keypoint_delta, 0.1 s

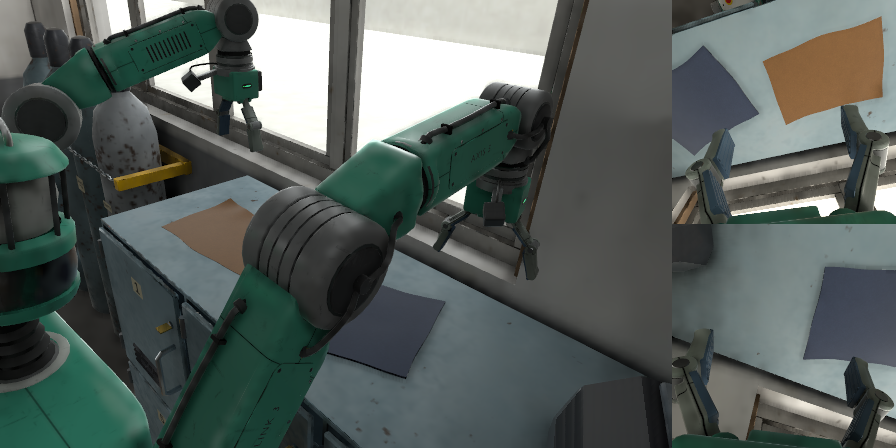R 229 372 593, 1 100 0, -85 1 53, 114. L -173 298 881, -1 100 1, -67 -1 74, 99. Base. Camera 1649, 2 47 88, 100 -4 0

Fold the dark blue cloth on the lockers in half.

R478504496481500534526501466 L509506467528499488474500518 B500500500
